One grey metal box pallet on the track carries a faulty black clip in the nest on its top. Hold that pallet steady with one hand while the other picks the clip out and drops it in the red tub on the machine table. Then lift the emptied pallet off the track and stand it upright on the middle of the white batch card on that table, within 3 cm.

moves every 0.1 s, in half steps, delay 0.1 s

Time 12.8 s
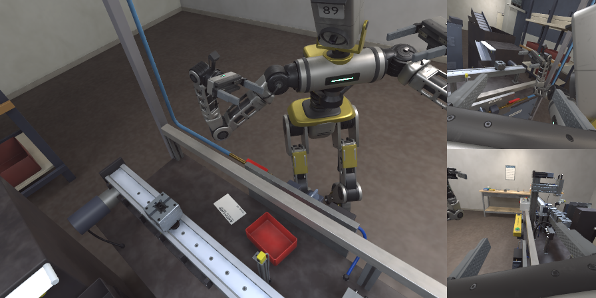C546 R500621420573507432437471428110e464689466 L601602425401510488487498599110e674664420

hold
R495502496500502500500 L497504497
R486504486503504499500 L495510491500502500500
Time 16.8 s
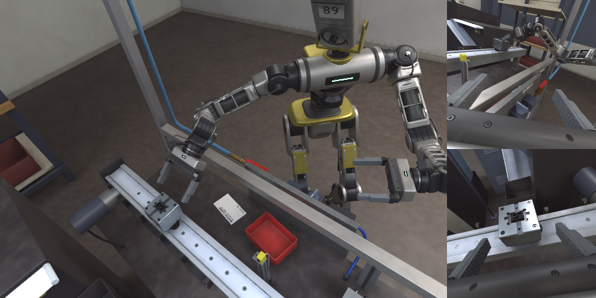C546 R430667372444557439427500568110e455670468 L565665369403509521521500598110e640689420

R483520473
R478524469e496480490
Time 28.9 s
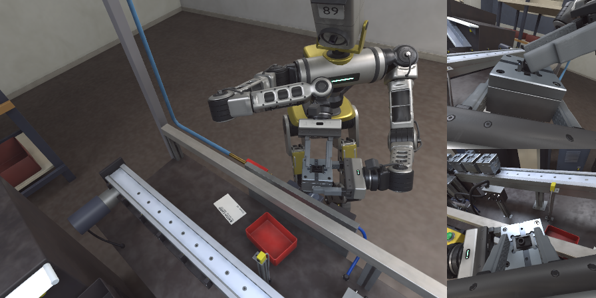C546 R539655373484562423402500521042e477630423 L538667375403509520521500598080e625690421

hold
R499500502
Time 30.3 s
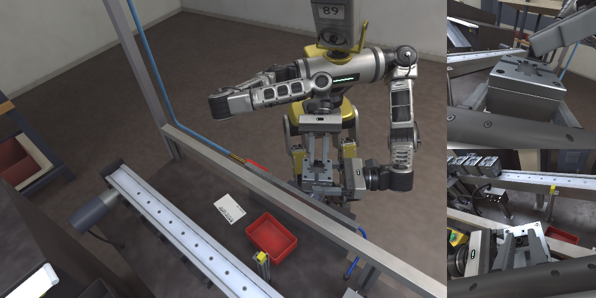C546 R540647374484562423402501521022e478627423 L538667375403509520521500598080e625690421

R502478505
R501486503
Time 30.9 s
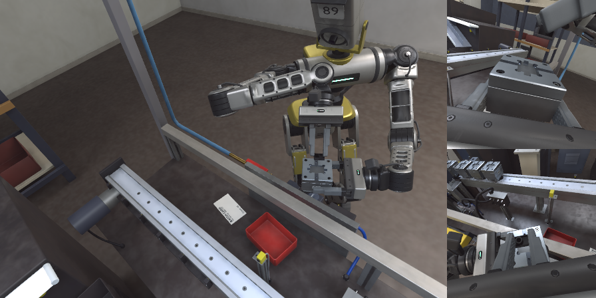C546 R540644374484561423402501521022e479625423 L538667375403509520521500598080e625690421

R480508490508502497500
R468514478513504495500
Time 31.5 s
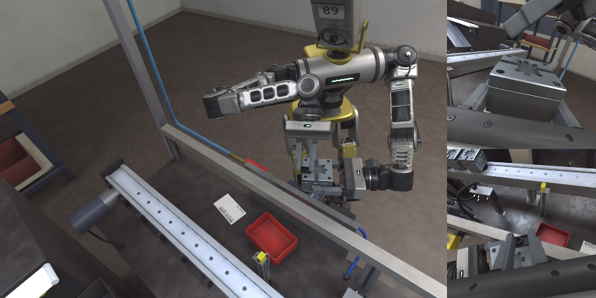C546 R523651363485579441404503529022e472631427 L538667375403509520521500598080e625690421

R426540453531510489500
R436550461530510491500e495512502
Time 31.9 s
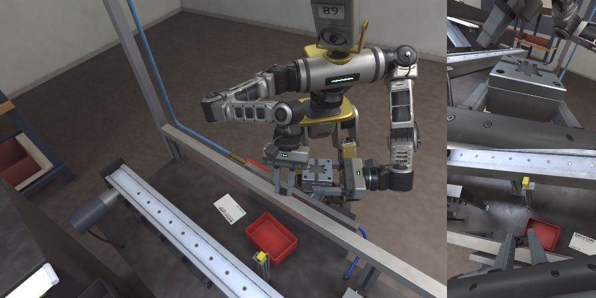C546 R511662355488591460407503536022e471635428 L538667375403509520521500598080e625690421

R473588493523508492500
R481600503520508493500
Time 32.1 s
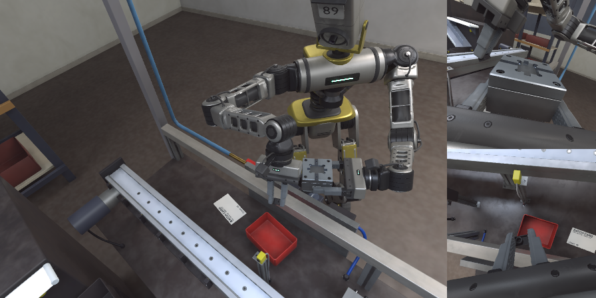C546 R507674354490595470408503539022e471638427 L538667375403509520521500598080e625690421

R487606510518506492500
R491608511518506492500
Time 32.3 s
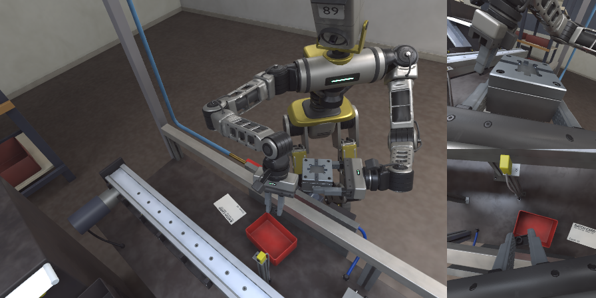C546 R506683355492597476409503541022e470642427 L538667375403509520521500598080e625690421

R494608510518506494500
R494608510518506494500
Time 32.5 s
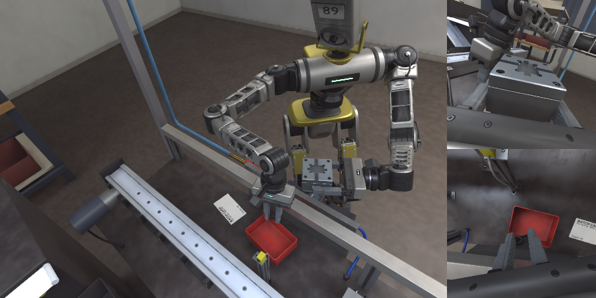C546 R505695356494598483410502543022e470647426 L538667375403509520521500598080e625689421

R492604510516506493500
R494594508513504495500
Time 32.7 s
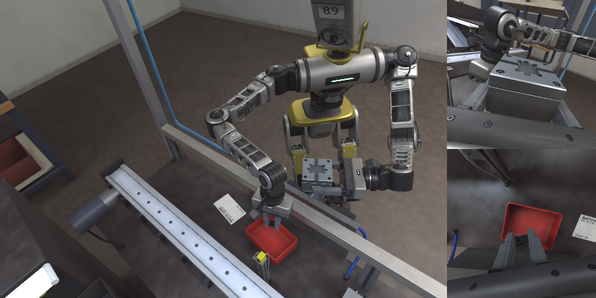C546 R504707357496599490411501546022e471651426 L538667375403509520521500598080e625689421

R498584506510502497500e509522493
R498568504505502498500e510518491
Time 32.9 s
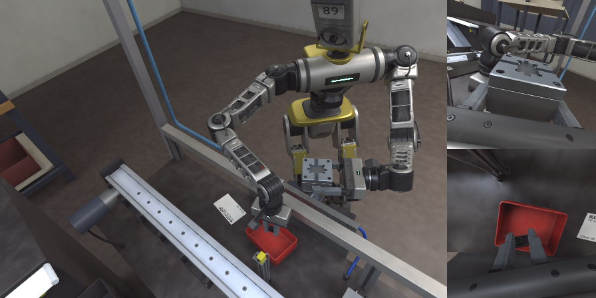C546 R504717358497600494411500546022e473654425 L538667375403509520521500598080e625690421

R497550501503502499500
R499534502
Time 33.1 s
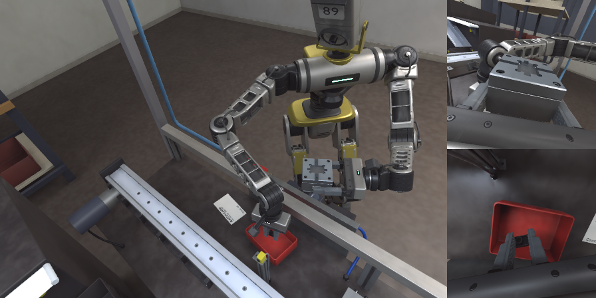C546 R504724358498600495412500547022e473656424 L538667375403509520521500598080e625689421

R501522503
hold
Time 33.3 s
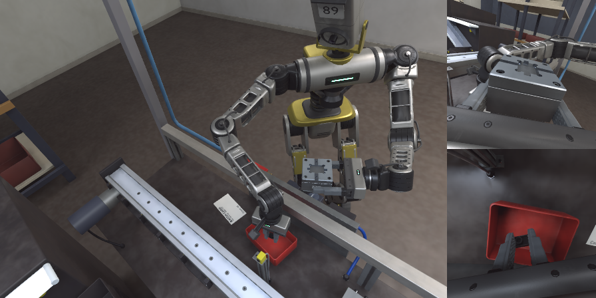C546 R504726358497600495412500547022e474657424 L538667375403509520521500598080e625689421

R500500500
hold
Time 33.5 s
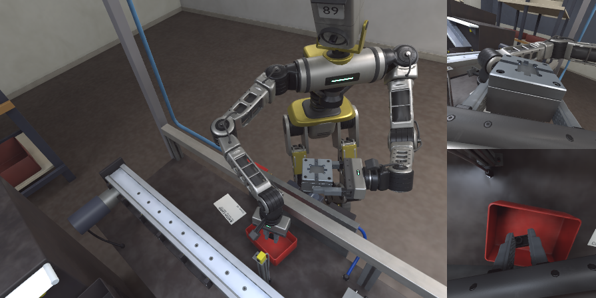C546 R504726358497600495412500547022e474657424 L538667375403509520521500598080e625689421

R500498500
R500498500500500500524
hold
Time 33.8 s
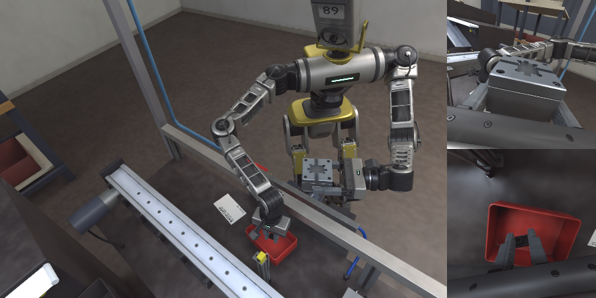C546 R504726358497600495412500547023e474657424 L538667375403509520521500598080e625689421

hold
hold
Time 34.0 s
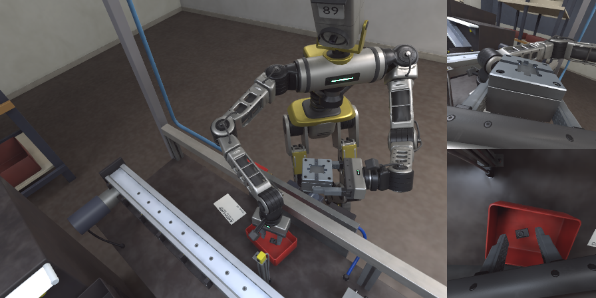C546 R504726358497600495412500547046e474657424 L538667375403509520521500598080e625689421

hold
R499490502
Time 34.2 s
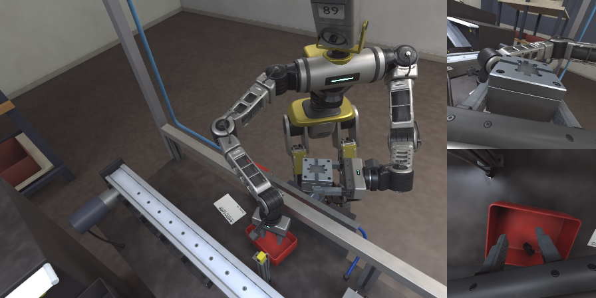C546 R504726358497600495412500547046e474657424 L538667375403509520521500598080e625689421

R501478503500500500512
R502462501
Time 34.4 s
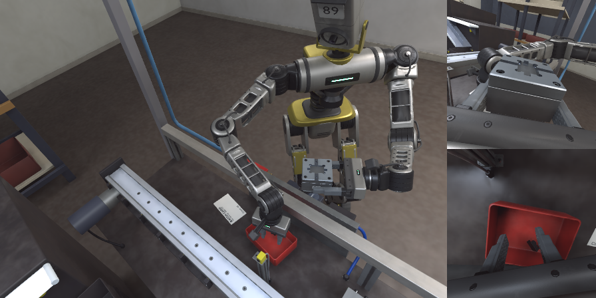C546 R504724358497600495412500547046e473656424 L538667375403509520521500598080e625689421

R504446502500500500525
R506426500
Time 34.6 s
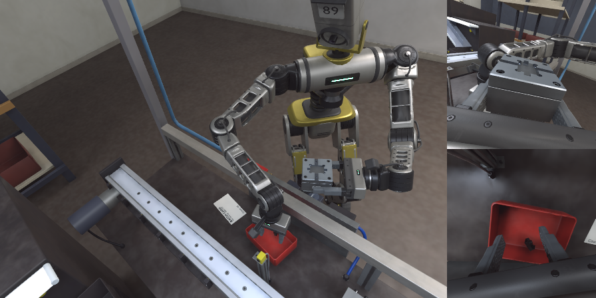C546 R504720358497600495412500547070e473654425 L538667375403509521521500598080e625689421

R508412501500500500513
R509402499
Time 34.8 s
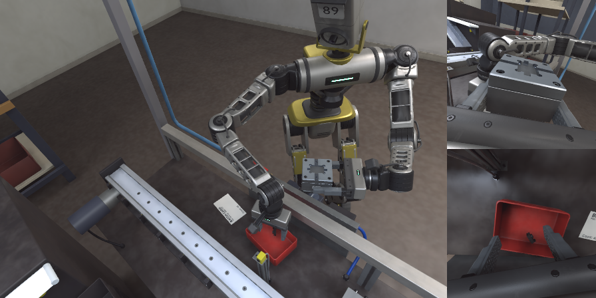C546 R505711358498600495412500547083e472651424 L538667375403509521521500598080e625689421

R511396500500500500513
R513394499
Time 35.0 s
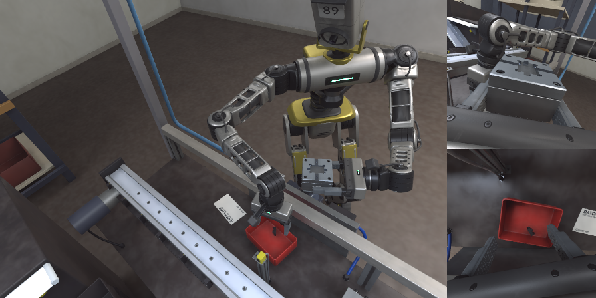C546 R506700358498600495412500547096e473647424 L538667375403509521521500598080e625689421

R515394500500500500504
R518398503502498501500
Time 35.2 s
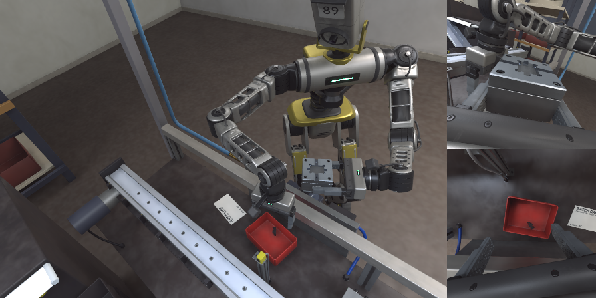C546 R507688358498600495412500547101e474643423 L538667375403509521521500598080e625689421

R522400505
R533408509503494499500e525454486
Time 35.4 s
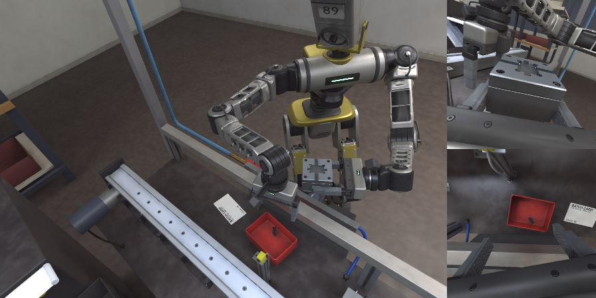C546 R509677358497600495411500546101e477638421 L538667375403509521521500598080e625689421

R545416516501490498500e522442494
R557426525503486499500e524434499
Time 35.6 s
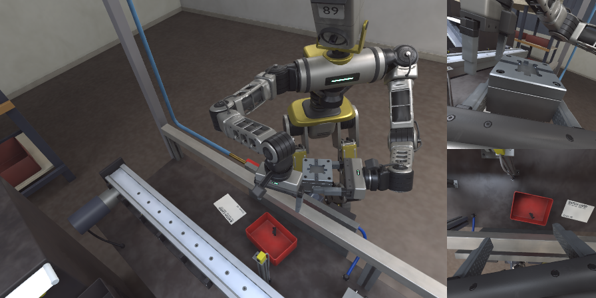C546 R513667359498600496410500544101e479632420 L538667375403509521521500598080e625689421

R569434533503482499500e528434501
R574444535503480499500e530440500
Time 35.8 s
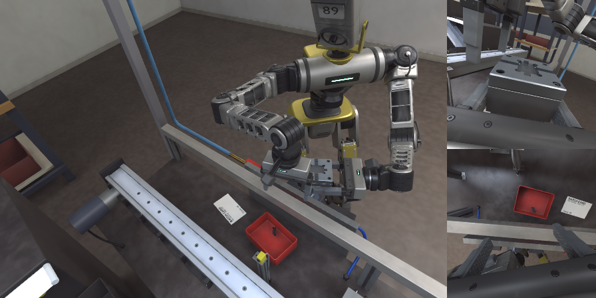C546 R520660362499600497408500539101e482625421 L538667375403509521521500598080e625690421

R574452537505480498500e533450498
R566460534505482498500e531462498
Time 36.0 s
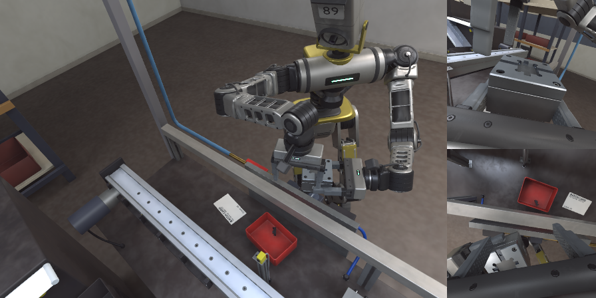C546 R528654366499600498405500531101e486619420 L538667375403509521521500598080e625689421

R552468526503486499500e526466500
R536478517501490498500e519474501
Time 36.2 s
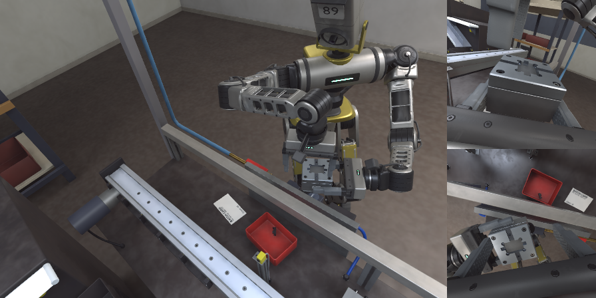C546 R536649370500600499403500524101e489615420 L538667375403509521521500598080e625689421

R523486512501492498500
R512492507
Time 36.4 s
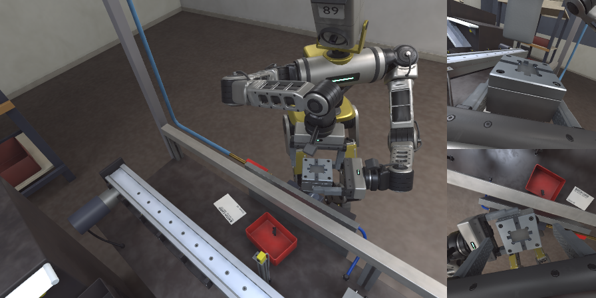C546 R538648371500600500402500522101e490614420 L538667375403509521521500598080e625690421

hold
hold
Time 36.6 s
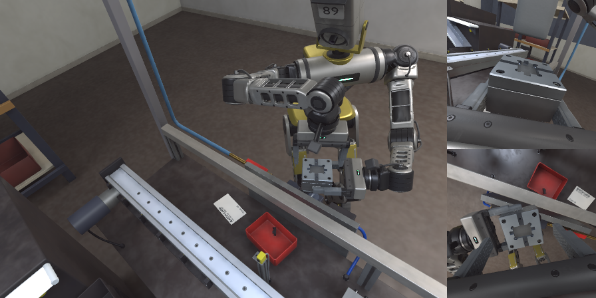C546 R539647371501600500402501521101e490613420 L538667375403509520521500598080e625690421

R500500500
R500502500
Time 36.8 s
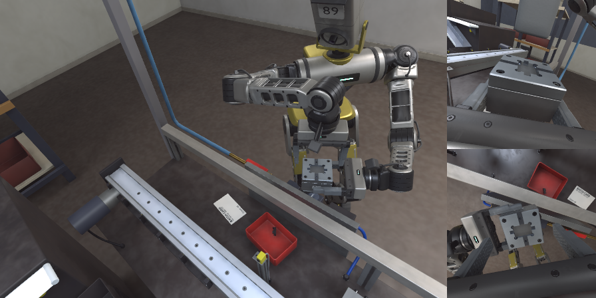C546 R539647371501600500402501521101e490614420 L538667375403509520521500598080e625690421

R500508500
R499514502
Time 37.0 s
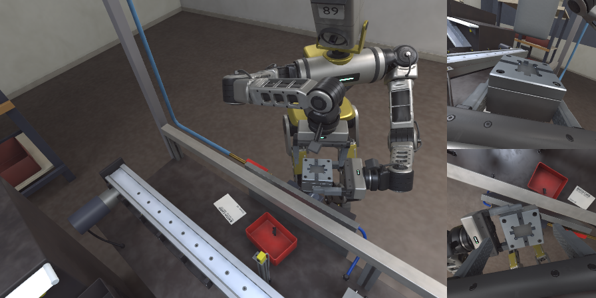C546 R539648371501600500402501521101e490614420 L538667375403509520521500598080e625690421

R502526501
R502536501
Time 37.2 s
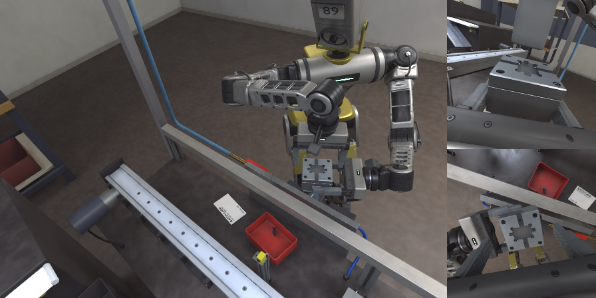C546 R539652371501600500402501521101e489615420 L538667375403509520521500598080e625690421

R501544503
R499546502
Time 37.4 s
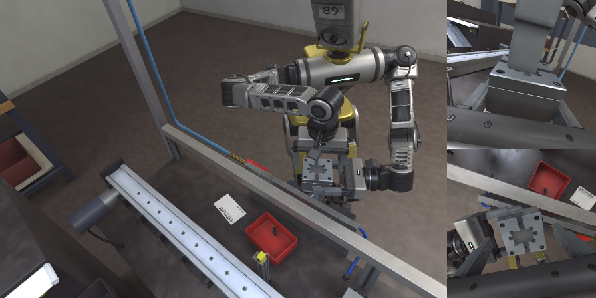C546 R539655371501600500402501521101e488617420 L538667375403509520521500598080e625690421

R500542500
R502532501
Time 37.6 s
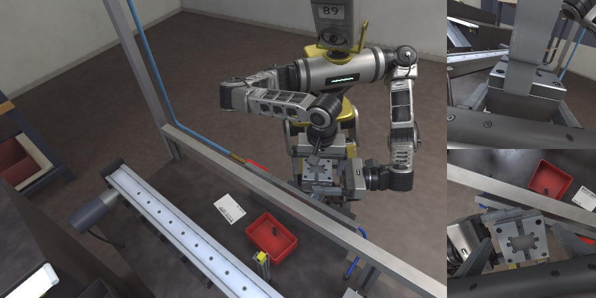C546 R539660371501600500402501521101e487619419 L538667375403509520521500598080e625690421

R501522503
R499512502
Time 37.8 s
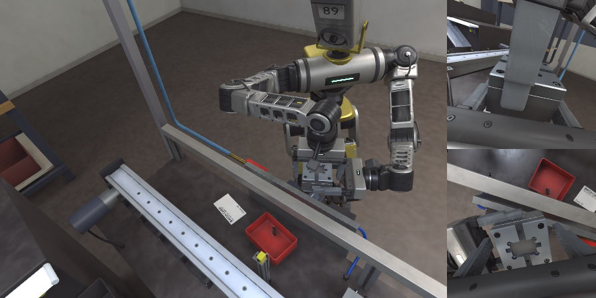C546 R539663371501600500402501521101e486620419 L538667375403509520521500598080e625690421

R500506500
hold
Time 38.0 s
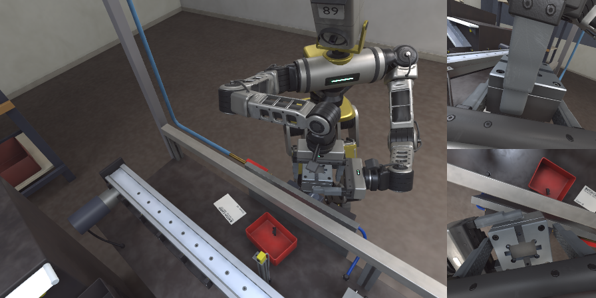C546 R539664371501600500402501521101e486621419 L538667375403509520521500598080e625690421

hold
R501498503500500500460
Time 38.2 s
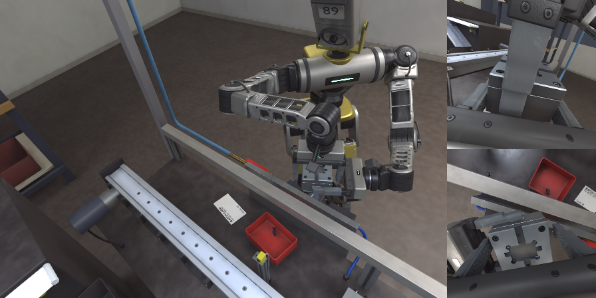C546 R539664371501600500402501521101e486621419 L538667375403509520521500598080e625690421

R501498503500500500460
R502498501500500500460
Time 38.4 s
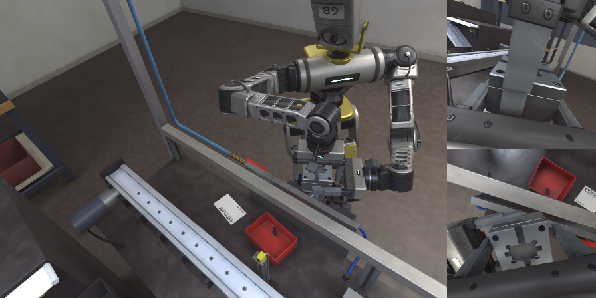C546 R539664371501600500402501521079e486621419 L538667375403509520521500598080e625690421

R500498500500500500490
R500498500500500500490
R499498502500500500490
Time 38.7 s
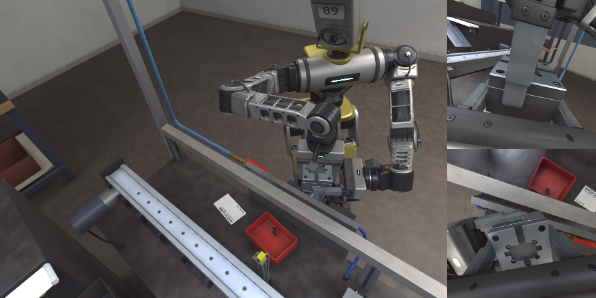C546 R539664371501600500402501521080e486621419 L538667375403509520521500598080e625689421

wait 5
L501494503499502502530
hold
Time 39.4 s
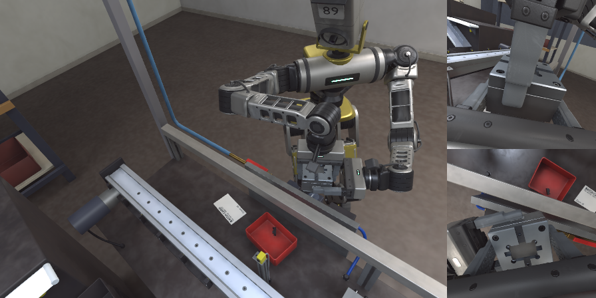C546 R539664371501600500402500521080e486621419 L538666375403508521521500598089e625689421

R502498501 L502500501500500500500
hold
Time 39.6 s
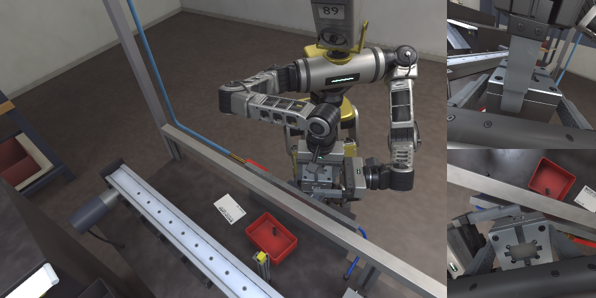C546 R539665371500600500402500521080e486621419 L538666375403508521521500598110e625689421

R497490503 L506502500
R486492503500504500500 L516500498
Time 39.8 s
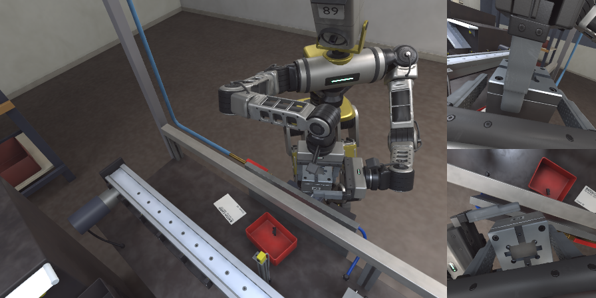C546 R539665371500600500402500521080e486621419 L538666375403508521521500598110e626689421

R470498505500506500500 L533496494e513502501
R453502509500510500500 L551490491e522502498
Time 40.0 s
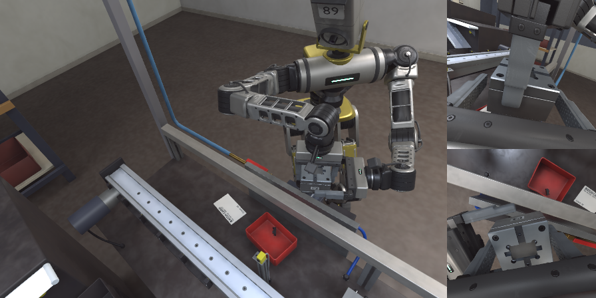C546 R537665371500600500403500522080e484622421 L540666374403508521521500598110e627690421

R435506512500514500500 L562484491498502495500e533494492
R419508514500518500500 L566480492496504490500
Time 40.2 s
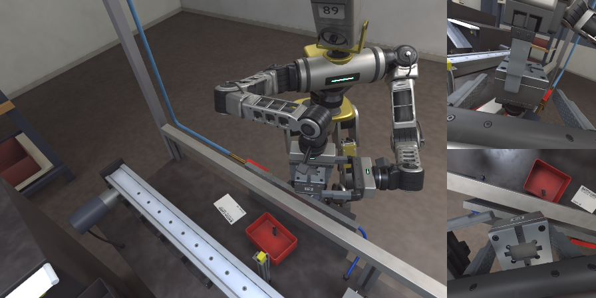C546 R531667372500600499404501527080e479623424 L547665373403509521521500598110e631689420

R407512516502520501500 L557478498495504485500
R400514517502520501500 L542482502495504481500
